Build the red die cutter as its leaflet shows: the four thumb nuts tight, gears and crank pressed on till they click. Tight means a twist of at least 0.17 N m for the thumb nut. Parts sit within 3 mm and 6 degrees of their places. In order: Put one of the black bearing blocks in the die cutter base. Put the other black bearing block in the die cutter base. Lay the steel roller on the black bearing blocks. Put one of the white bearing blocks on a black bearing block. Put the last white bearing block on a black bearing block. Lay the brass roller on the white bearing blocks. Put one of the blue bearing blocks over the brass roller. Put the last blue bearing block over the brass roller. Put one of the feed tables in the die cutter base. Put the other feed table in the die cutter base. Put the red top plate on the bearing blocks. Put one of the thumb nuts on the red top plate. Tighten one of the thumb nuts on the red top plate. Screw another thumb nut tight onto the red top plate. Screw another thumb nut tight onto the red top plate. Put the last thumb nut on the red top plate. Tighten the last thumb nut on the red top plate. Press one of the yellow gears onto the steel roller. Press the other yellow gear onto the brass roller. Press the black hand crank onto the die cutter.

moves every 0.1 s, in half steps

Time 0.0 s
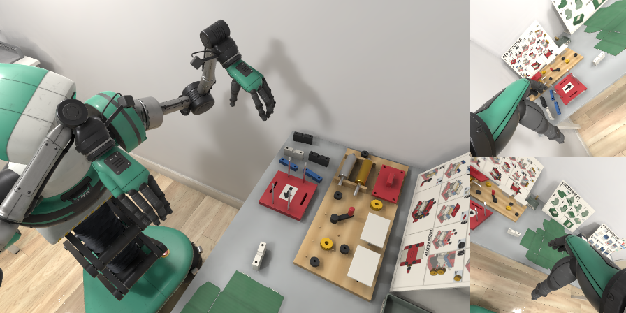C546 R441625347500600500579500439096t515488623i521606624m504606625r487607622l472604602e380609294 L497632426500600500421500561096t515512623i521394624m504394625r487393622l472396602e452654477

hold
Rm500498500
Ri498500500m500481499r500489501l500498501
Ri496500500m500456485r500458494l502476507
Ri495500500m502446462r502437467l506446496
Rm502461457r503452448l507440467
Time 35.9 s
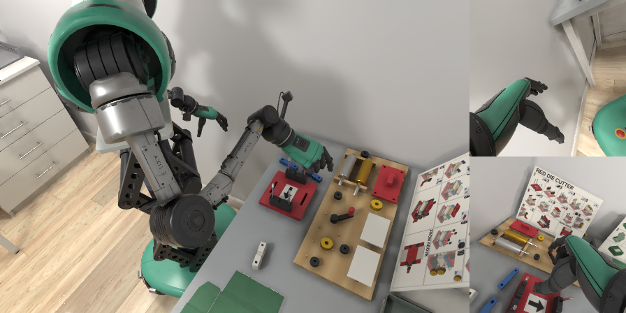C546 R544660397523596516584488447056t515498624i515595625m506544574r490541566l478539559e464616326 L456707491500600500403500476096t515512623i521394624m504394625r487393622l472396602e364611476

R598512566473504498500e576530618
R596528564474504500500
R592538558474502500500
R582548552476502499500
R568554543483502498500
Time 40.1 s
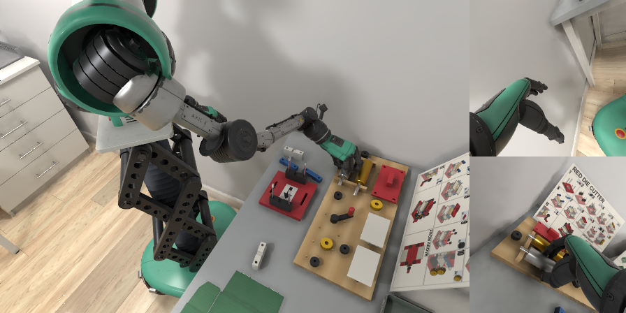C546 R575689415523597487582474450027t515526624i524568626m507568626r490541566l479539560e487617377 L456707491500600500403500476096t515512623i521394624m504394625r487393622l472396602e364611477

R498500501498500501500t502513496i498495498m499496497r500500497l500500498
Rt503525490i498489495m499490494
Rt503528489i498484495m499486494r500500497l501500497
Rt503529489i498482495m500484494r500500497
Rr500500497l501501498
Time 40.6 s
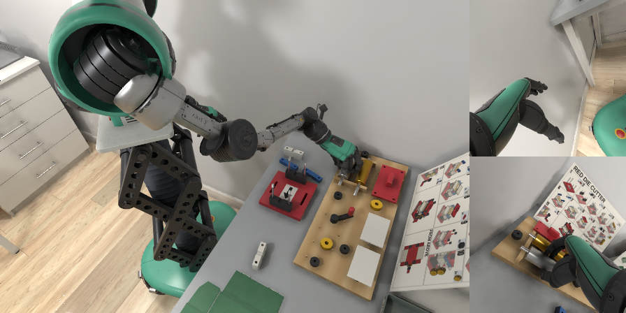C546 R574689415522597487583474450025t515529623i523568625m506569624r490541562l479539557e487616378 L456707491500600500403500476096t515512623i521394624m504394625r487393622l472396602e364611477

Rr500500497l500500498
Rr500500497l500500498
hold
Rr500501497l500501498
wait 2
R500494500i499484495r499501499l500501498
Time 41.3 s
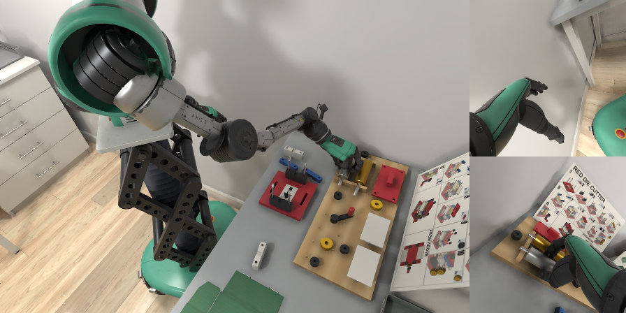C546 R574689415522597487583474450024t515528624i523568625m507568624r491541557l479541553e487616378 L456707491500600500403500476096t515512623i521394624m504394625r487393622l472396602e364611477

R500490500
R500482500
R498474501
R498470501e505498481
R500466500
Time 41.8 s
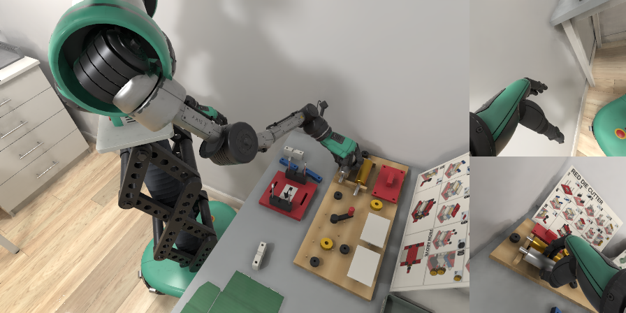C546 R574686415522597487583474450025t515528624i525567625m507568624r490542556l478542551e487617375 L456707491500600500403500476096t515512623i521394624m504394625r487393622l472396602e364611477

R500472500
hold
hold
R500496500
R500494500
R497482500
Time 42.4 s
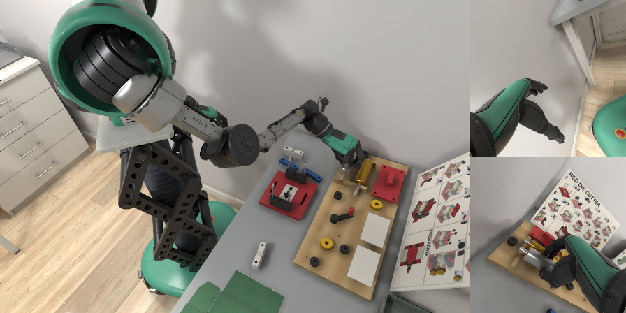C546 R574683415522597487583474450025t515528624i525567625m507568624r490542556l478542551e488617373 L456707491500600500403500476096t515512623i521394624m504394625r487393622l472396602e364611477

R493466498
R478446492
R461432483
R436426474
R414424466500500500500e470512420
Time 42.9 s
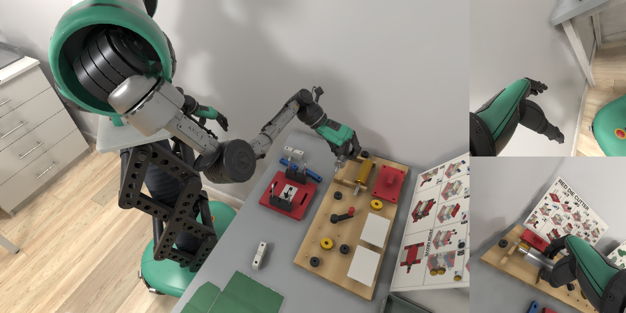C546 R566669412522597487583474450025t515528624i525567625m507568624r490542556l478542551e484619361 L456707491500600500403500476096t515512623i521394624m504394625r487393622l472396602e364611477

R397434459e464510416
R388446456500500500500e457508419
R388466456500502500500e452506426
R393482455500502500500t503531487m499486495r500501499e451500434
R405504460e453498443
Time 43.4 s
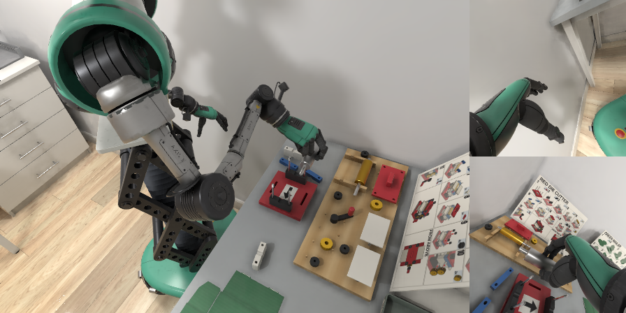C546 R537657401523597488582474449025t515528624i525567625m507568625r490542556l478542551e472621341 L456707491500600500403500476096t515512623i521394624m504394625r487393622l472396602e364611477

R421522468500500500500e457498455
R443542476e464500470
R464554483500502500500e472502484
R484562492e483506498
R497564500e491508507
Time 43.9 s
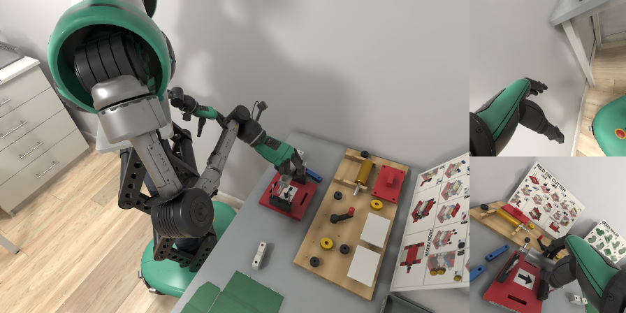C546 R524669395524596488582474449024t514528624i525567625m507568625r490543556l478542551e463621334 L456707491500600500403500476096t515512623i521394624m504394625r487393622l472396602e364611477

R501552502
R501534502
R498516501
hold
hold
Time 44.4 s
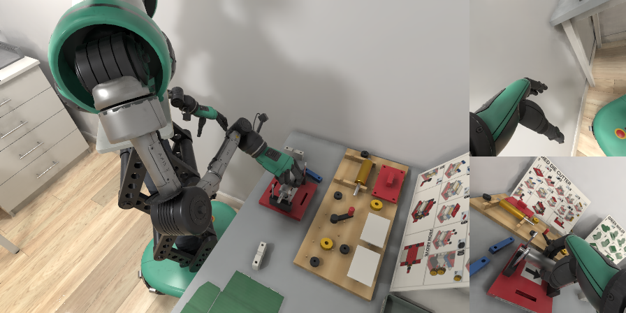C546 R524679396523596488582474449024t514528624i525567625m507568625r490543556l478542551e461623336 L456707491500600500403500476096t515512623i521394624m504394625r487393622l472396602e364611477

R500496500
hold
R500496500500502500500
R497496500498506501500
R497502500
R500508500
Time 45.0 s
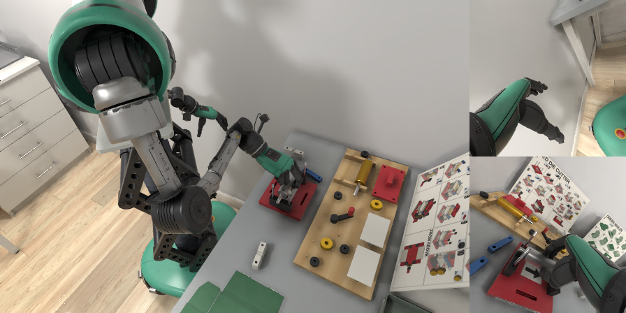C546 R524680395522597487581474447024t514528624i525567625m507568625r490543556l478542551e461623337 L456707491500600500403500476096t515512623i521394624m504394625r487393622l472396602e364611477

R500510500
R497510500
R498504501
R498498501
hold
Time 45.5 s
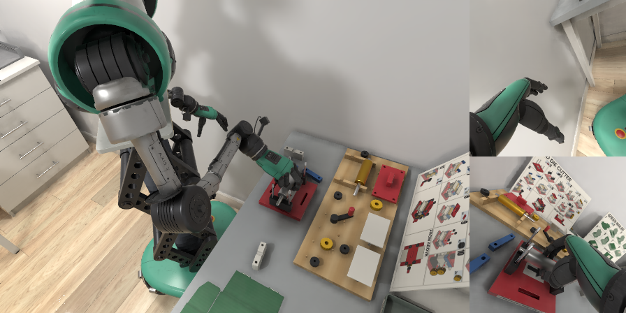C546 R524682395522597487581474447024t514528624i525567625m507568625r490543556l478542551e461624338 L456707491500600500403500476096t515512623i521394624m504394625r487393622l472396602e364611477

hold
R500504500t505531487
R500512500
R498510501
R498500501
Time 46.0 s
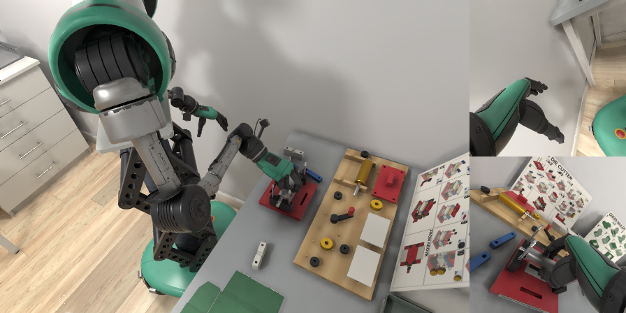C546 R524684395523597487581474447024t515528624i525567625m507568625r490543556l478542551e461624338 L456707491500600500403500476096t515512623i521394624m504394625r487393622l472396602e364611477

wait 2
R500500500t503524492i498488497m499489496
Rt501508498i499496499m500496499
Rt500499500i500501500m500501500
Rt500499500i500501500m500501500
Rt500499500i500502500m500502500
Rt500498500i500502500m500502500
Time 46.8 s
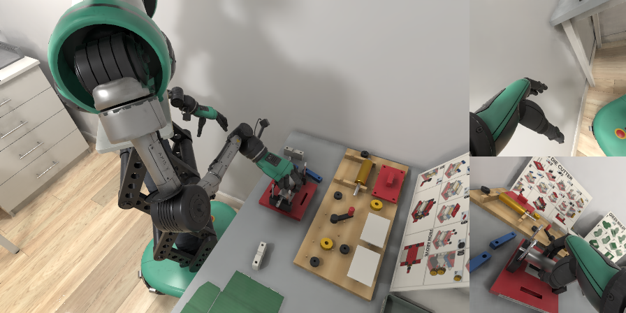C546 R524684395523597487581474447030t515525624i525570625m507571625r490543556l478542551e461624338 L456707491500600500403500476096t515512623i521394624m504394625r487393622l472396602e364611477

Rt500493500i500505500m500505500r500499501l500499501
Rt500493500i500506500m500506500r500499502
Ri499503500m499503500r500498506l500499504
Rr500499504
R500498500l501499506
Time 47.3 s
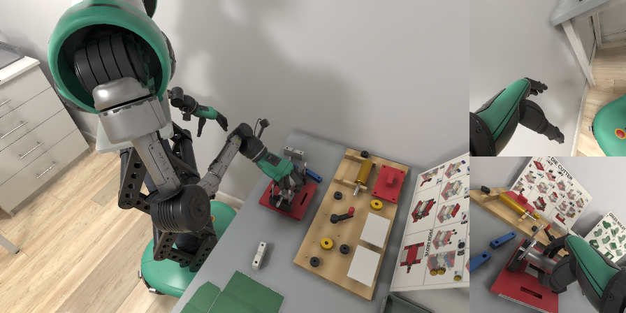C546 R524684395523597487581474447042t515518624i524575625m506576625r490541561l478540555e461624338 L456707491500600500403500476096t515512623i521394624m504394625r487393622l472396602e364611477

R500484500r500500502
R500468500l501499504
R500452500r500500502e511492491
R501442502r500500502l500500501e513492490
R502444509501500502500r500500502e510494497
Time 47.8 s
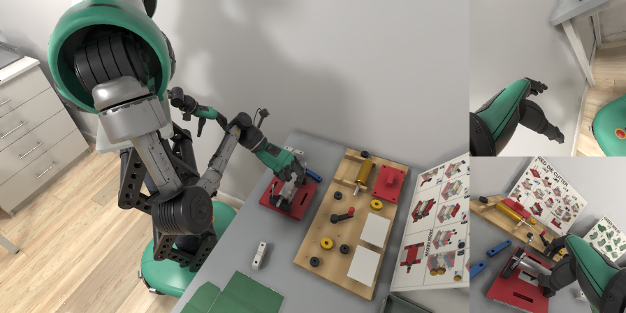C546 R524673396523597487581474447042t515518624i524575625m506576625r490541564l479539560e462623336 L456707491500600500403500476096t515512623i521394624m504394625r487393622l472396602e364611477

R503452520506500501500r500500502e509498505
R509456541513498500500
R517460560518496501500
R521474578524496501500
R521492591530494502500
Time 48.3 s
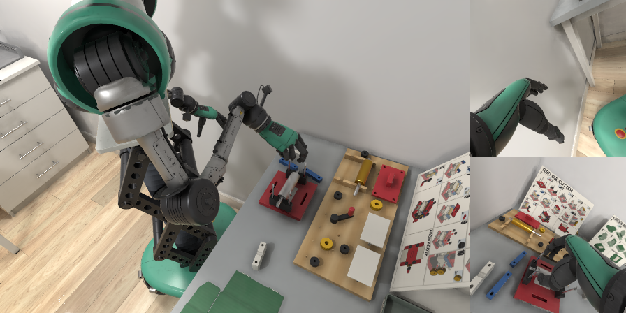C546 R528664409522598501582482446042t515518624i524575625m506576625r490541565l479539560e465624342 L456707491500600500403500476096t515512623i521394624m504394625r487393622l472396602e364611476

R522514595531494501500e510514551
R522532595530494502500e510512551
R520548586527494502500e504510548
R516556572524494501500
R511556553518496501500
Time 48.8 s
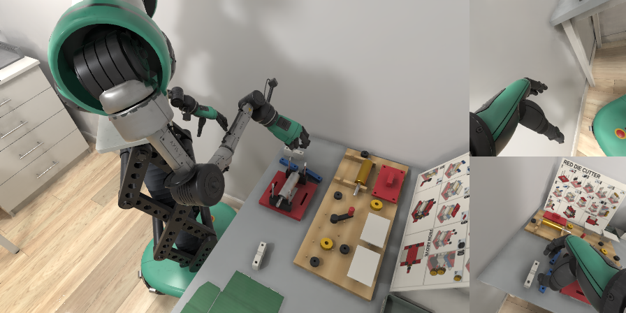C546 R534675435520594528585498448042t515518624i524575625m506576625r490541566l479539560e467627356 L456707491500600500403500476096t515512623i521394624m504394625r487393622l472396602e364611476

R507552535513498500500
R504542518
R499530506
R499516498
hold
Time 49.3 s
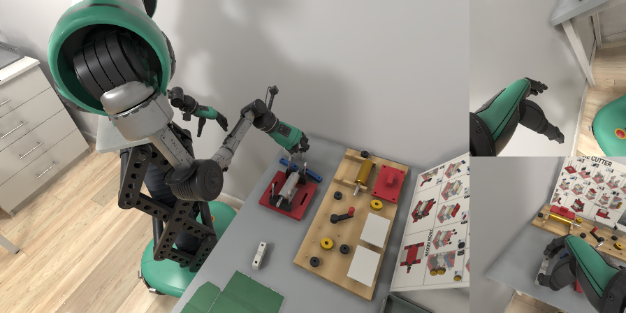C546 R535683439520593532585500448042t515518624i524575625m506576625r490541566l479539560e466628360 L456707491500600500403500476096t515512623i521394624m504394625r487393622l472396602e364611476

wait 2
R500500500
Rt500497501i499505501m500495498
Rt500488502i497515502m499480487
Rt500478501i495522500m499473471
Rt500475498i494523497m500476457
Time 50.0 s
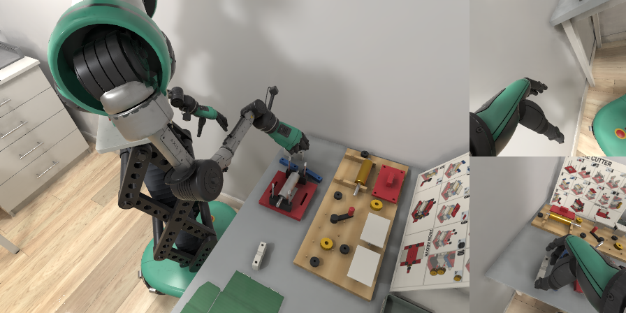C546 R535683439520593532585500448057t515500626i520595627m505550602r490541566l479539560e466628360 L456707491500600500403500476096t515512623i521394624m504394625r487393622l472396602e364611477

Rt501483497i495515497m501488469
Ri497507498m501499484
Rt500497499m501500493
Rm500500496
R500502500t500507501i500497501
